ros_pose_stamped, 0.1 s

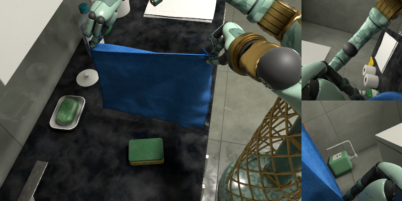R 534 -298 324, 56 0 -83, 70 54 47, 0, tips 12 27 105, 15 40 104, 5 37 53. L 353 -130 324, 20 -54 -82, 58 74 -34, 0, tips 12 -24 104, 18 -35 103, 6 -38 53. Camera 641 166 724, -26 -53 -81, -85 53 -7
right_pose: {position: {x: 0.5339, y: -0.2980, z: 0.3243}, orientation: {x: 0.457, y: 0.841, z: 0.140, w: 0.255}}
right_gripper: {position: 0.0000}
right_thumb: {thumb_x: 0.0121, thumb_y: 0.0268, thumb_z: 0.1046}
right_index: {index_x: 0.0146, index_y: 0.0397, index_z: 0.1045}
right_middle: {middle_x: 0.0054, middle_y: 0.0374, middle_z: 0.0531}
left_pose: {position: {x: 0.3526, y: -0.1300, z: 0.3243}, orientation: {x: 0.271, y: 0.913, z: -0.242, w: 0.184}}
left_gripper: {position: 0.0003}
left_thumb: {thumb_x: 0.0118, thumb_y: -0.0238, thumb_z: 0.1043}
left_index: {index_x: 0.0183, index_y: -0.0355, index_z: 0.1031}
left_middle: {middle_x: 0.0055, middle_y: -0.0379, middle_z: 0.0527}

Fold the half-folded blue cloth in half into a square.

right_pose: {position: {x: 0.5340, y: -0.2982, z: 0.3234}, orientation: {x: 0.456, y: 0.841, z: 0.139, w: 0.255}}
right_thumb: {thumb_x: 0.0133, thumb_y: 0.0387, thumb_z: 0.1013}
right_index: {index_x: 0.0162, index_y: 0.0300, index_z: 0.1004}
right_middle: {middle_x: 0.0054, middle_y: 0.0375, middle_z: 0.0530}
left_pose: {position: {x: 0.3525, y: -0.1296, z: 0.3237}, orientation: {x: 0.268, y: 0.914, z: -0.241, w: 0.183}}
left_gripper: {position: 0.0000}
left_thumb: {thumb_x: 0.0139, thumb_y: -0.0334, thumb_z: 0.1024}
left_index: {index_x: 0.0159, index_y: -0.0287, index_z: 0.0999}
left_middle: {middle_x: 0.0055, middle_y: -0.0379, middle_z: 0.0526}
